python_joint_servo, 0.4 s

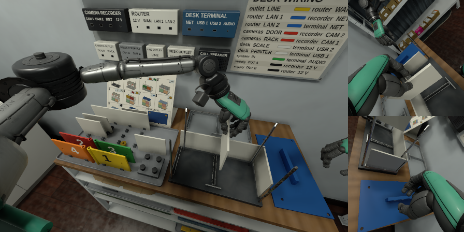R joints 47 80 -54 89 116 -62 -64, 448 -400 192, 0 0 -100, 50 87 0, 25, tips 15 27 124, 21 67 126, 4 67 125, -12 67 122, -27 70 109. L joints 92 28 -90 94 109 -57 -37, 435 -59 275, 4 -1 -100, 11 99 0, 1, tips 15 -39 125, 22 -56 126, 4 -55 126, -12 -53 121, -28 -51 109. Torso joints 351. Base. Head 15 40. Camera 97 22 615, 72 20 -67, 27 -96 -1
right.servo_j([0.825, 1.403, -0.934, 1.549, 2.030, -1.089, -1.115])
right.gripper.move(0.025)
right.move_thumb(0.015, 0.027, 0.124)
right.move_index(0.021, 0.067, 0.126)
right.move_middle(0.004, 0.067, 0.125)
right.move_ring(-0.012, 0.067, 0.122)
right.move_little(-0.027, 0.070, 0.109)
left.servo_j([1.601, 0.489, -1.579, 1.639, 1.900, -0.991, -0.645])
left.gripper.move(0.001)
left.move_thumb(0.015, -0.039, 0.125)
left.move_index(0.022, -0.056, 0.126)
left.move_middle(0.004, -0.055, 0.126)
left.move_ring(-0.012, -0.053, 0.121)
left.move_little(-0.028, -0.051, 0.109)
torso.move(0.351)
base.move(0.000, 0.000, 0.000)
head.move(0.269, 0.698)

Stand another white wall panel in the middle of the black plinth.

right.servo_j([0.826, 1.405, -0.934, 1.552, 2.030, -1.089, -1.114])
right.gripper.move(0.024)
right.move_middle(0.004, 0.067, 0.126)
left.servo_j([1.511, 0.476, -1.655, 1.613, 1.837, -0.886, -0.701])
left.gripper.move(0.000)
left.move_thumb(0.015, -0.054, 0.120)
left.move_index(0.021, -0.047, 0.123)
left.move_middle(0.004, -0.052, 0.124)
left.move_ring(-0.012, -0.051, 0.121)
